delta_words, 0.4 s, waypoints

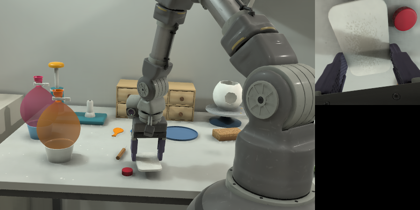R -11 432 973, -4 99 14, -98 -1 -18, 69. Camera 472, 1 27 96, 100 -5 0

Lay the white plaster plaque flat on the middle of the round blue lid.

R right 1 up 21 tipaway 0 close 9
